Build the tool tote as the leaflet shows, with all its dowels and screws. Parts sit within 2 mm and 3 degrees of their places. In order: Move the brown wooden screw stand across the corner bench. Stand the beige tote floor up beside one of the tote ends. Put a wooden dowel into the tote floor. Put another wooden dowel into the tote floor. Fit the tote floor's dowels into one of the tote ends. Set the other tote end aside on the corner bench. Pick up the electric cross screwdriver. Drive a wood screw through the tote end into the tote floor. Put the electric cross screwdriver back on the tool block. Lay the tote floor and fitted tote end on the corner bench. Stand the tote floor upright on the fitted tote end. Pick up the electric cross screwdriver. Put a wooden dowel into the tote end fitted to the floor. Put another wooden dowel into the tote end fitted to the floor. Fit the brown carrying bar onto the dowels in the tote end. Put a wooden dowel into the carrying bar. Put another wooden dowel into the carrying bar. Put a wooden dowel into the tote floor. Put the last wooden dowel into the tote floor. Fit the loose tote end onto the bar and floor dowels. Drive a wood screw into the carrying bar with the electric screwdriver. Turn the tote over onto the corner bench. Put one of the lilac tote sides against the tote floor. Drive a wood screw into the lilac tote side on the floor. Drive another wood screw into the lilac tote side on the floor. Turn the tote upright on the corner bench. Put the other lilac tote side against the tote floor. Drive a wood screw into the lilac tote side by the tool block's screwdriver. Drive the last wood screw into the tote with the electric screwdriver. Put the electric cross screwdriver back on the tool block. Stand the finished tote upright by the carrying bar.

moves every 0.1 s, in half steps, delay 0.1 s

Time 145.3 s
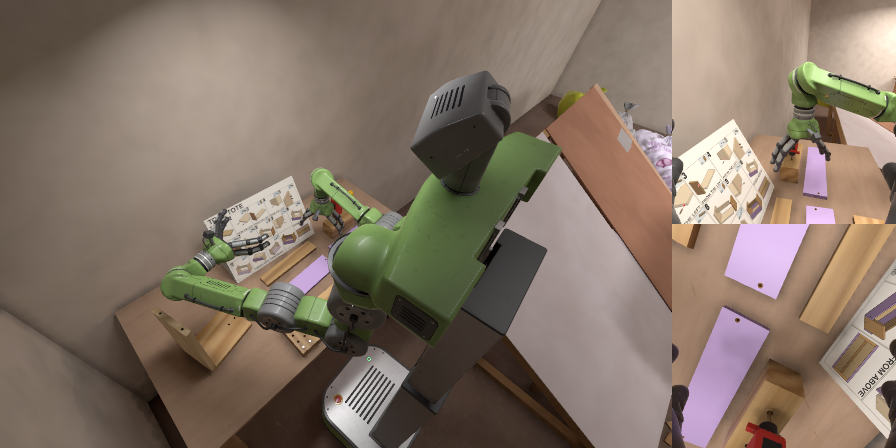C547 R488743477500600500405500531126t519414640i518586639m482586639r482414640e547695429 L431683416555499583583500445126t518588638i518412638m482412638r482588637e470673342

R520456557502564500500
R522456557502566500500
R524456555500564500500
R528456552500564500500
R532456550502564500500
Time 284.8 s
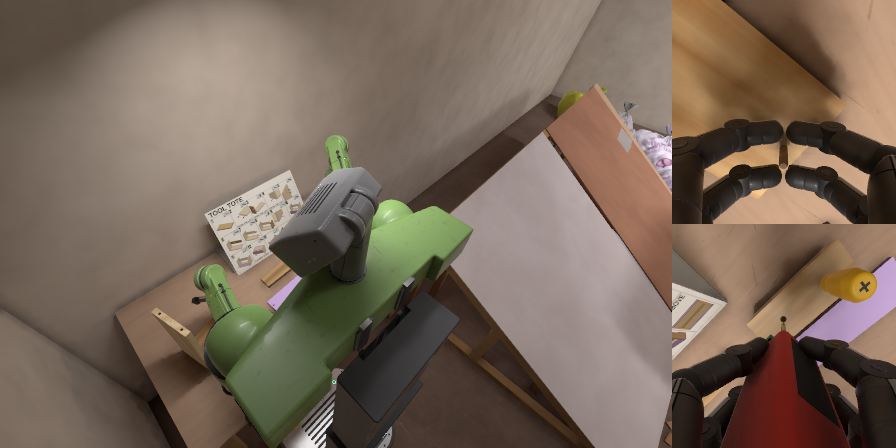C547 R502729506503600499600497507021t519482645i518519646m482516645r482484645e518682433 L403774386500600500489500599001t518509631i518491631m482491631r482509631e448720323

Ri505451466m505452463r505548463 Lt500498498i500505497m500505497r500495497
Ri505451466m505452463r505548463 Lt500490493i500516489m500516489r500484489
Ri505451466m505452463r505548463 L498500496t500483486i500527478m500526478r500474478
Ri505451466m505452463r505548463 L500502496500500498500t500479482i500531471m500531471r500469471
Ri505451466m505452463r505548463 L500504496
Ri505451466m505452463r505548463 Lr500470473
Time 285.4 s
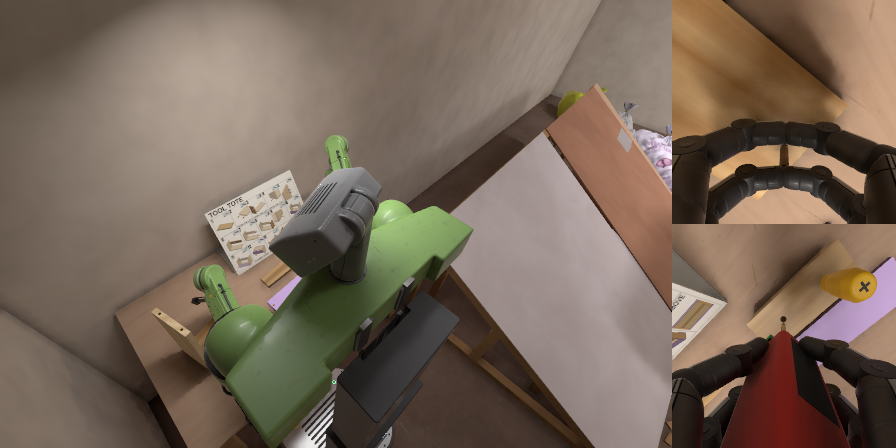C547 R502729506503600499600497507021t519482645i518519646m482516645r482484645e518682433 L403774386500600500489500599000t518505630i518496630m482495630r482505629e448720323

Ri505451466m505452463r505548463
Ri505451466m505452463r505548463
Ri505451466m505452463r505548463
Ri505451466m505452463r505548463 Lm500530472
Ri505451466m505452463r505548463 L500506498
Ri505451466m505452463r505548463 L500514498
Ri505451466m505452463r505548463 L500520496
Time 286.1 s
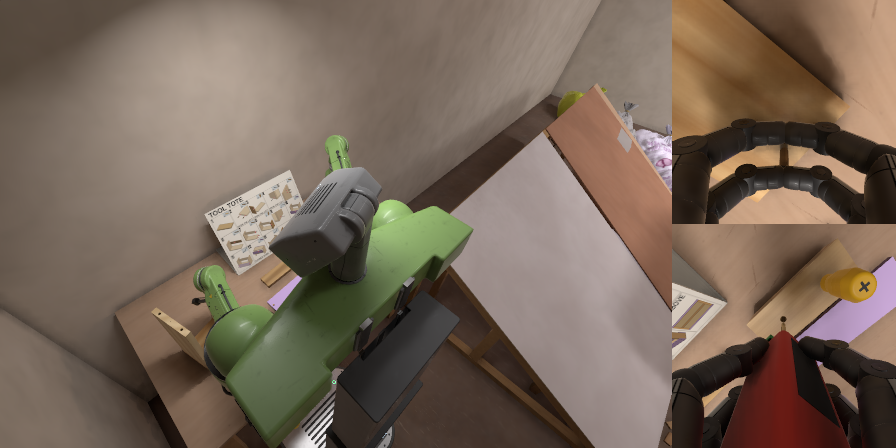C547 R502729506503600499600497507021t519482645i518519646m482516645r482484645e518682433 L403775386501600500489500599000t518505630i518496630m482495630r482505629e448720323

Ri505451466m505452463r505548463 L500524496
Ri505451466m505452463r505548463 L500532496
Ri505451466m505452463r505548463 L500536496
Ri505451466m505452463r505548463 L501534494m500530473
Ri505451466m505452463r505548463 L501534494m500531474
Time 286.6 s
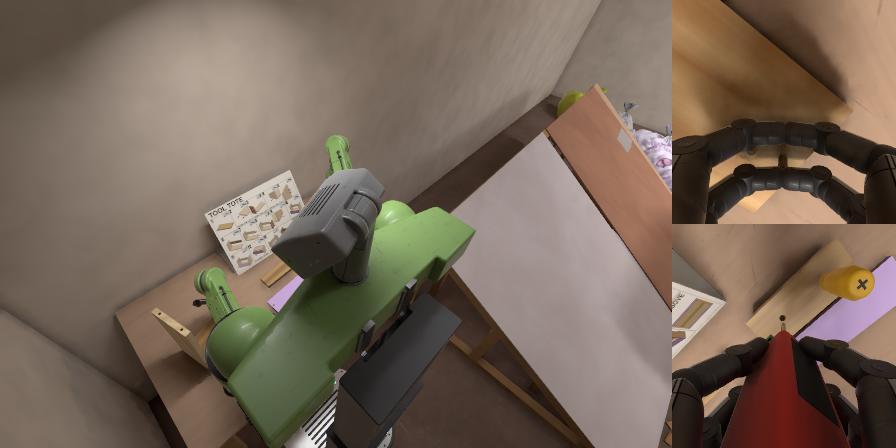C547 R503729506502600499600498507021t519482645i518519646m482516645r482484645e518682433 L403778386501600501489499599000t518505630i518496630m482494628r482504628e447721323

Ri505451466m505452463r505548463 Lr500471475
Ri505451466m505452463r505548463 Lr500471476
Ri505451466m505452463r505548463 Lm500531476
Ri505451466m505452463r505548463
Ri505451466m505452463r505548463 L501532492498498502500
Ri505451466m505452463r505548463 L501528492t500483486i500527477m500528480r500475481
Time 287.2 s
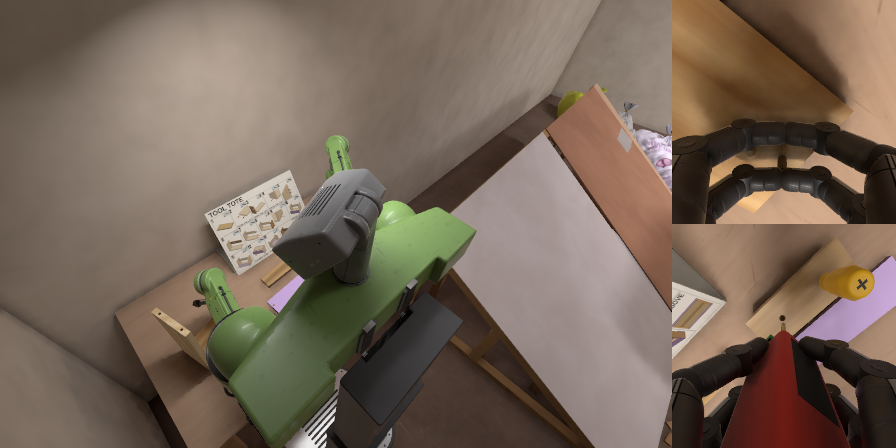C547 R503729506502600499600498507021t519482645i518519646m482516645r482484645e517682433 L403778386501600501489499599000t518505630i518496630m482494628r482504627e447721324

Ri505451466m505452463r505548463 L501522492t500494494i500512490m500513493r500489493
Ri505451466m505452463r505548463 L501506494t500507500i500494499m500496501r500506501
Ri505451466m505452463r505548463 L501484494t500511502i500488501m500490503r500512503
Ri505451466m505452463r505548463 L504464498500494502500t500509502
Ri505451466m505452463r505548463 L510448503500484502500
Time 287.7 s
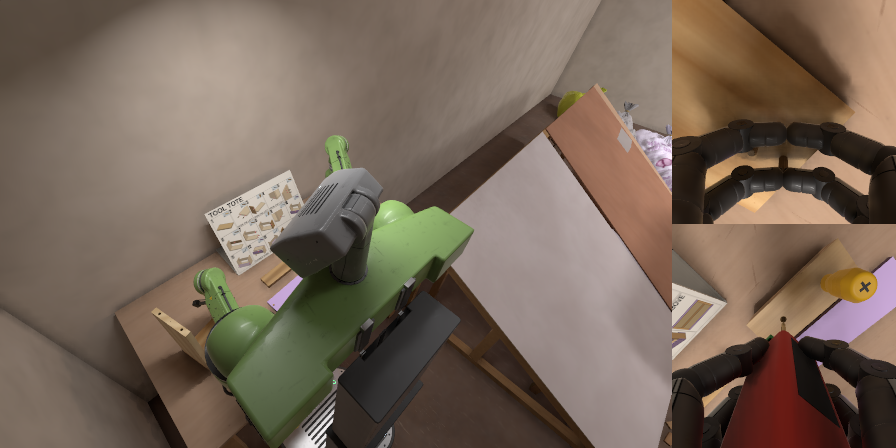C547 R502729506503600499600497507021t519482645i518519646m482516645r482484645e517682433 L403778386501600500488500599000t518508629i518494628m482493628r482506627e448721323

Ri505451466m505452463r505548463 L515456512500468500500t500502500r500503501
Ri505451466m505452463r505548463 L520472520500452500500
Ri505451466m505452463r505548463 L523486529500442500500
Ri506451466m505452463r505548463 L523492531500438500500
Ri506451466m505452463r505548463e498496502 L524496533500436500500e497492522
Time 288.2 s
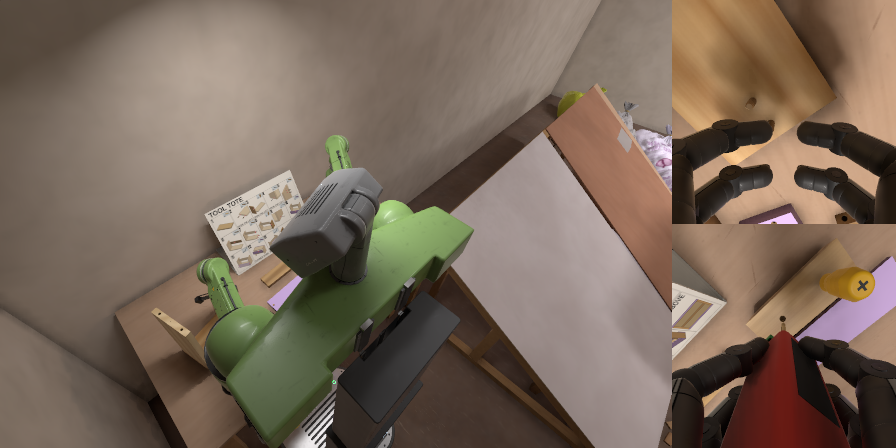C547 R503729506503600499600498507021t519482645i518519646m482516645r482484645e518682433 L406769390500600501462500593016t518516631i518484631m482484631r482516630e448716325

Ri506451466m505452463r505548463 L525494531500436500500
Ri506451466m505452463r505548463 L525494531500436498500
Ri506451466m505452463r505548463 L525494531502434498500
Ri506451466m505452463r505548463 L525494531502434500500
Ri506451466m505452463r505548463 L525494531500434500500
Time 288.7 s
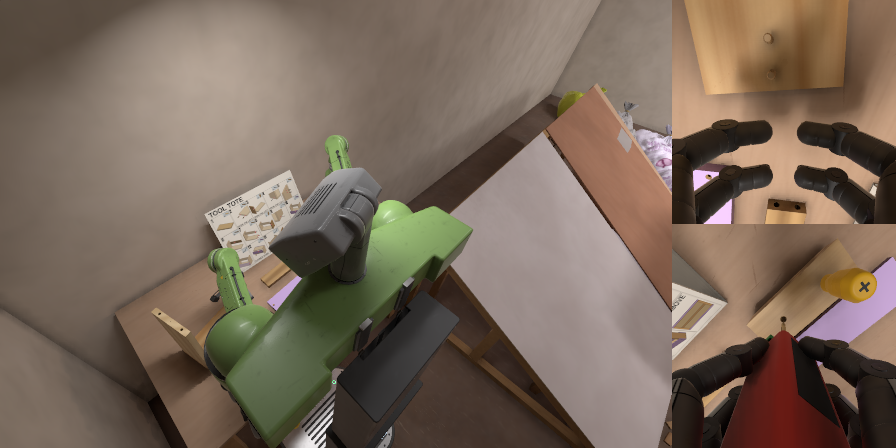C547 R502729506503600499600497507021t519482645i518519646m482516645r482484645e518681433 L413767400500600500415500552016t518516631i518484631m482484631r482516630e448712331

Ri506451466m505452463r505548463 L525496531500434500500
Ri506451466m505452463r505548463 L525496531500436500500
Ri506451466m505452463r505548463 L525494531502436500500
Ri506451466m505452463r505548463 L523494531502436500500
Ri506451466m505452463r505548463 L525494531502434500500
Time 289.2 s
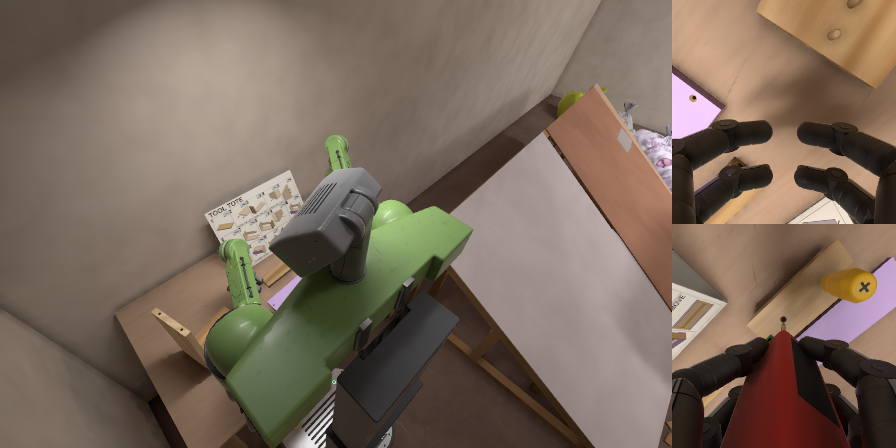C547 R502729506503600499600497507021t519482645i518519646m482516645r482484645e518681433 L418767408500600500400500502016t518516631i518484631m482484631r482516630e449708336

Ri506451466m505452463r505548463 L525494529500434500500
Ri506451466m505452463r505548463 L525496529500436498500
Ri506451466m505452463r505548463 L525494531500436498500
Ri506451466m505452463r505548463 L524494533502434500500
Ri506451466m505452463r505548463 L525492531502434500500
